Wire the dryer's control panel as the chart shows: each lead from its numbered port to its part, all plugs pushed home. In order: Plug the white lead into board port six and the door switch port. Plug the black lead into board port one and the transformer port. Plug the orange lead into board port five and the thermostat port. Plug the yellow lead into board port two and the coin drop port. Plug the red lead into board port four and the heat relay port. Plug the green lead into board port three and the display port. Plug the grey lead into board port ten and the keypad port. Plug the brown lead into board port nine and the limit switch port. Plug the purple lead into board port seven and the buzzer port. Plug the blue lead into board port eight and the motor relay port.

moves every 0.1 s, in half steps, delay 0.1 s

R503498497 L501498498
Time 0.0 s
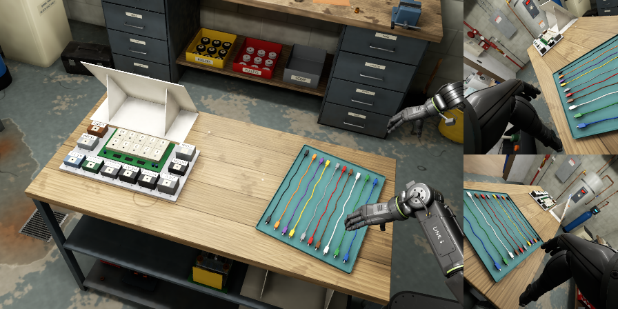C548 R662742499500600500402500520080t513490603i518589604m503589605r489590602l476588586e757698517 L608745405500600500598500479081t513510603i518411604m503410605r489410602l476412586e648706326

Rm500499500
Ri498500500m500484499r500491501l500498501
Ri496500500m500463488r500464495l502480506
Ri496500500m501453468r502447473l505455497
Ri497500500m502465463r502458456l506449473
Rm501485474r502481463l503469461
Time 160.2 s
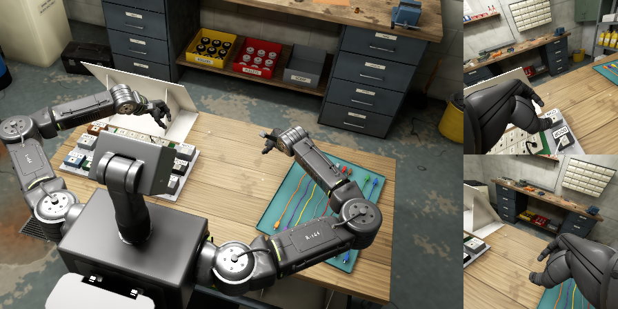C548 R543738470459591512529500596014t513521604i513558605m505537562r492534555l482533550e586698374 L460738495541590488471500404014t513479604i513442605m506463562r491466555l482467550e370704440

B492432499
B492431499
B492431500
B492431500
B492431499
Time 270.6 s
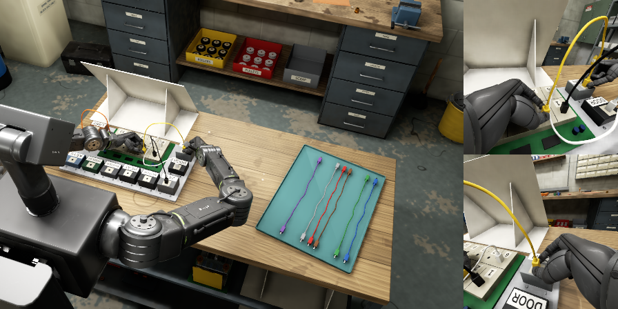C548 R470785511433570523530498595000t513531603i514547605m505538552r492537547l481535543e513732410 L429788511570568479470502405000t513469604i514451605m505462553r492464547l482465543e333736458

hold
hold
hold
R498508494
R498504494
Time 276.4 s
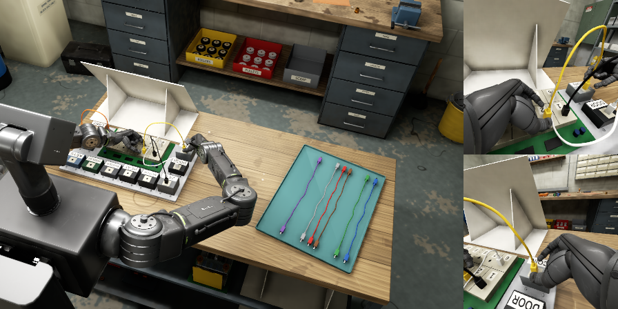C548 R472780510433571522530499595013t512521604i513558605m505536562r492534554l483532549e515730409 L427785512570568479470502404014t513479604i513443605m505463562r492466555l482467550e330735458

R527422487498500494500 L471422502502500508500
R525418486497500490500 L474416504503500510500
R523416485496500489500 L475414501504500511500
R522416483494500487500e522446491 L473416502502500514500
R522416476494500487500 L471416501503500516500e479448506
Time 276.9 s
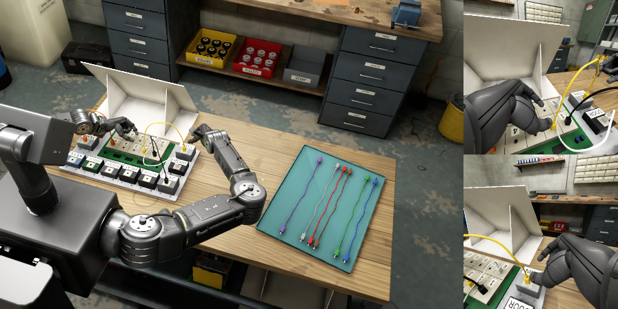C548 R477765508437575521530498595013t512521604i513558605m505536562r492534555l482533550e521722406 L422770513566573481471502404014t513479604i513443605m505463562r492466555l482467550e324727458

R522418468493498485500 L471416501505500517500e481446506
R523422459495498485500 L468416497505500517500
R523426451495498483500 L469418495506500519500
R521430445494500481500 L467418494505500522500
R518434442492500481500 L465420494505502522500
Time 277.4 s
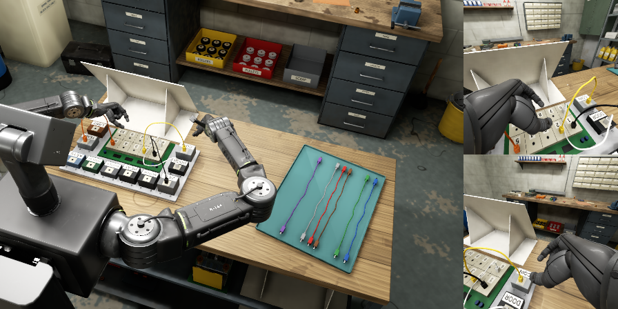C548 R482750501445582518530499595013t512521604i513558605m505536562r492534556l482533550e526712401 L416754513557581484471501404014t513479604i513443605m505463562r492466555l482467550e319717459

R517438440492500481500 L463420495505502522500
R517440440492498481500 L462422493506500521500
R516444445495498483500 L467430494506500519500
R515452454495498485500 L470440492505500517500
R510464465 L479454494502500514500
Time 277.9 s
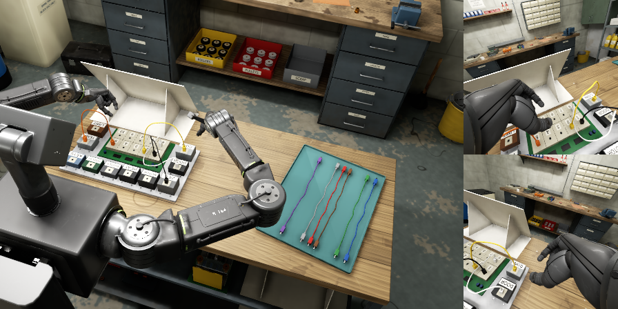C548 R486738490456589515530499595013t512521604i513558605m505536562r492534556l482533550e531705393 L408739513545588487471501404014t513479604i513443605m505463562r492466555l482467550e316709458

R508476477496500493500 L486468494
R504486486 L493482496
L495490497501500502500
hold
hold
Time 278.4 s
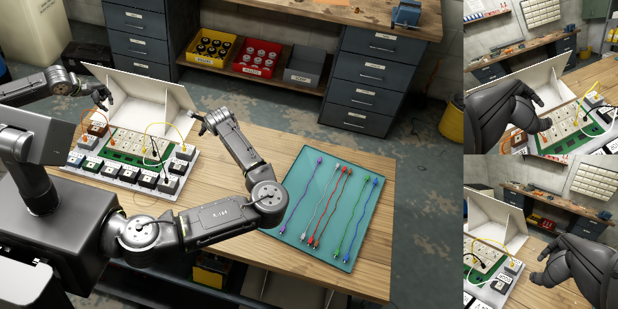C548 R488734486459591513530500595013t512521604i513558605m505536562r492534556l482533550e532702390 L406734512541591488471500404014t513479604i513443605m505463562r492466555l482467550e316706458

R499498496
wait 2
B500497500
B499492500
B499486500
B499480500
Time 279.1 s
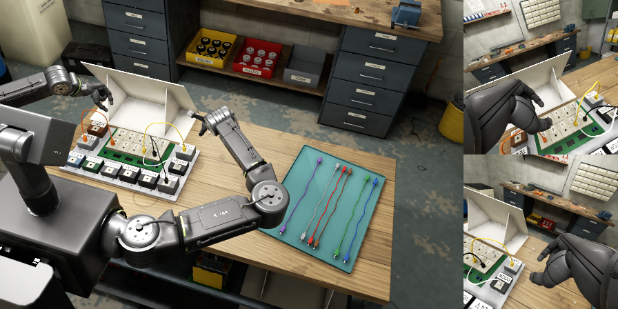C548 R488734486460591513530500595013t512521604i513558605m505536562r492534556l482533550e533702389 L406735512541590488471500404014t513479604i513443605m505463562r492466555l482467550e317706457

B498474500
B497469500
B497463500
B497458500
B497453501
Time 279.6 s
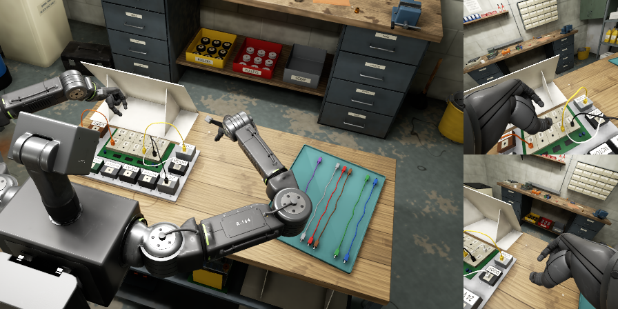C548 R503734480460591513530500595013t512521604i513558605m505536562r492534556l482533550e547702384 L421734506541591488471500404014t513479604i513443605m505463562r492466555l482467550e331706452

B496449500
B496445500
B496442500
B495438501
B495435500
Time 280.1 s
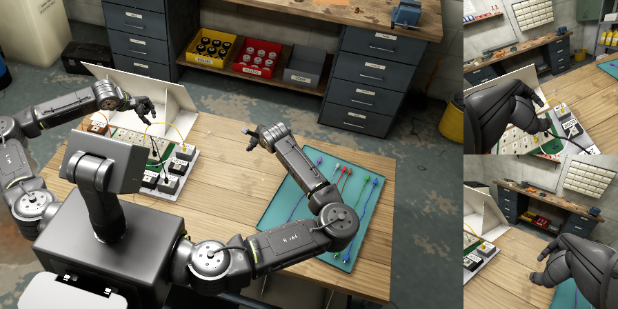C548 R530734470460591513530500596013t512521604i513558605m505536562r492534556l482533550e574702374 L448734496541591488471500404014t513479604i513443605m505463562r492466555l482467550e358706441

B495434500
B495432500
B494431500
B494430500
B495431501
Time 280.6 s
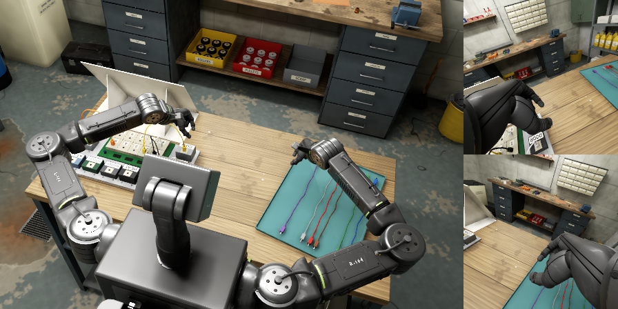C548 R564734457459591513529500596013t512521604i513558605m505536562r492534556l482533550e608702360 L482734482540591488471500404014t513479604i513443605m505463562r492466555l482467550e392706428

B495431501
B495432500
B495434500
B495436500
B495439500
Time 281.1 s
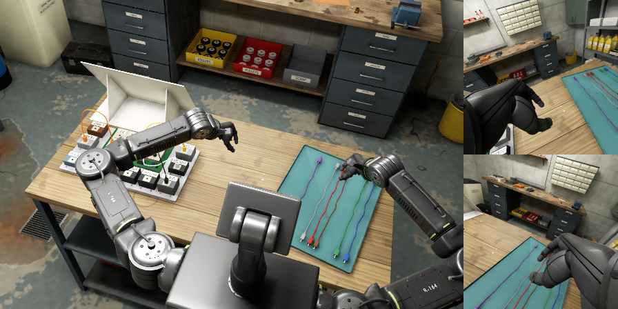C548 R599734443459590513529500596013t512521604i513558605m505536562r492534556l482533550e643702347 L517734469540591488471500404014t513479604i513443605m505463562r492466555l482467550e427706414

B496442500
B496445501
B496449501
B496454500
B497459500
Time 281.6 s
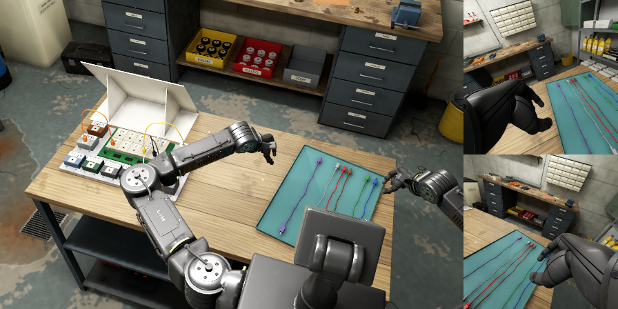C548 R628734432459590512529500596013t512521604i513558605m505536562r492534556l482533550e672702336 L546734457540591488471500404014t513479604i513443605m505463562r492466555l482467550e456706402

B498464500
B498469500
B498474500
B498480500
B499487500
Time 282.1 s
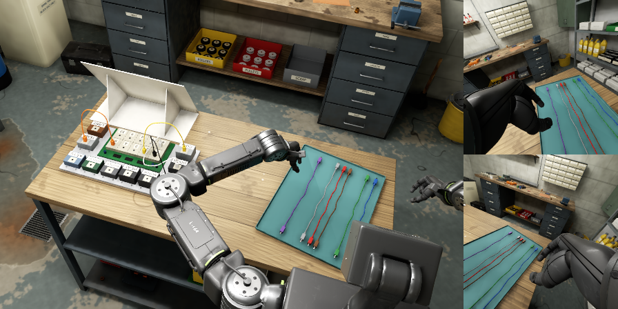C548 R646734425459590512529500596013t512521604i513558605m505536562r492534556l482533550e690702329 L564734451540591488471500404014t513479604i513443605m505463562r492466555l482467550e473706396

B499493500
B500496502
B499494507
B499487514
B498479523
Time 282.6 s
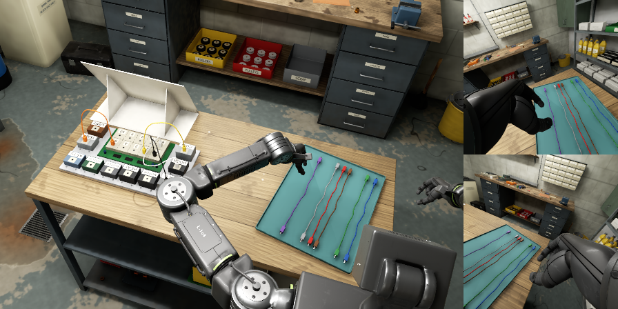C548 R648734424459591512528500596013t512521604i513558605m505536562r492534556l482533550e694702328 L566735449541591488472500404014t513479604i513443605m505463562r492466555l482467550e477706393

B498472531
B497465538
B497458544
B497452551
B497447557
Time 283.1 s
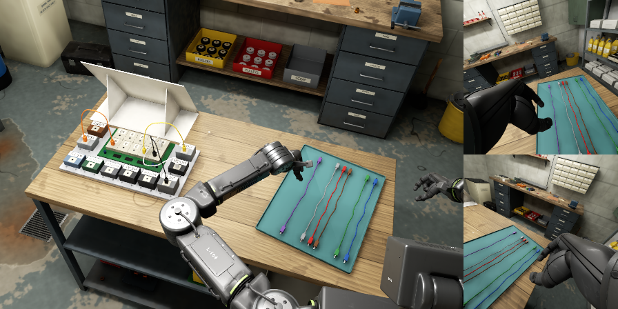C548 R648734428458591507516500599013t512521604i513558605m505536562r492534556l482533550e705702338 L563734442542591493484500401014t513479604i513443605m505463562r492466555l482467550e482706376

B497443562
B497439566
B497436569
B497434571
B497433572
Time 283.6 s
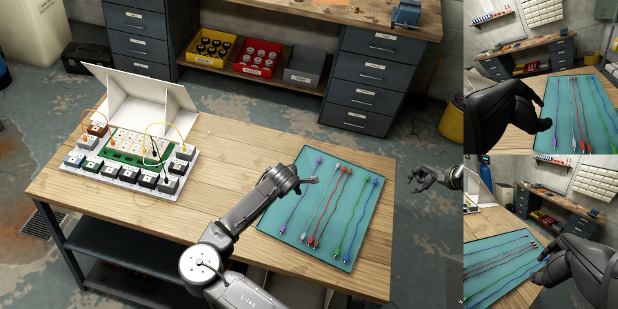C548 R646734435458591497492500600013t512521604i513558605m505536562r492534556l482533550e722702362 L560734428542591504508500400014t513479604i513443605m505463562r492466555l482467550e497706345

B497433573
B497433572
B496434570
B497437568
B497440565
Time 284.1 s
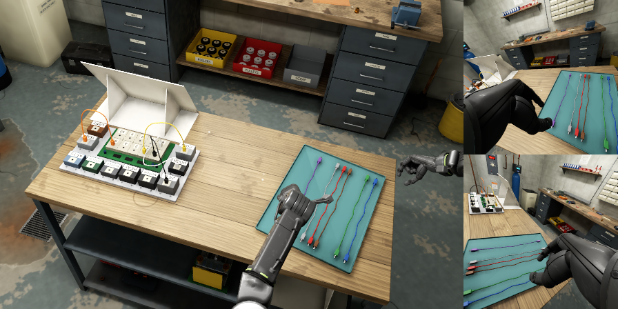C548 R642734442460591485466500594013t512521604i513558605m505536562r492534556l482533550e735702392 L561734412540591515535500406014t513479604i513443605m505463562r492466555l482467550e522706314

B497444561
B497448556
B497454550
B497460544
B497466537
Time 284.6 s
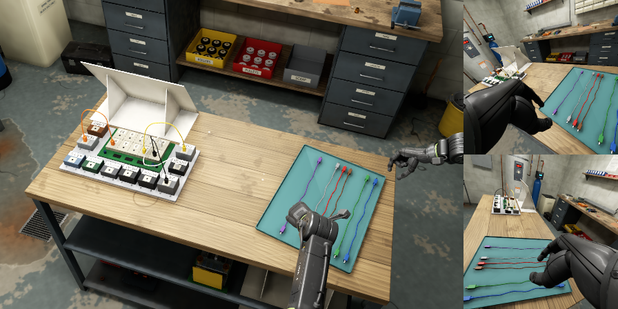C548 R637734447464590477445500584013t512521604i513558605m505536562r492534556l482533550e738702419 L564734400535591523555500417014t513479604i513443605m505463562r492466555l482467550e548706296

B498473529
B498480521
B499488513
B500494506
B501494504
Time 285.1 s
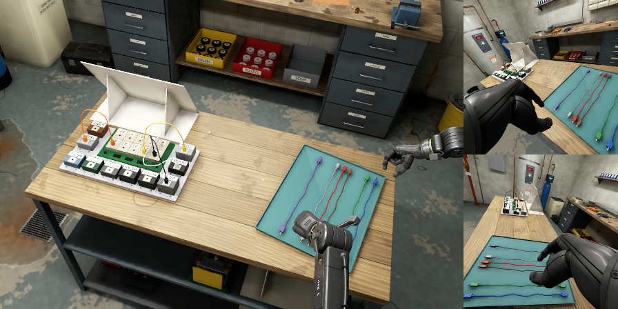C548 R634734449467590473437500578013t512521604i513558605m505536562r492534556l482533550e738702431 L567734395533591527563500423014t513479604i513443605m505463562r492466555l482467550e561706289

B504487508
B508477515
B511468521
B513460526
B516452531
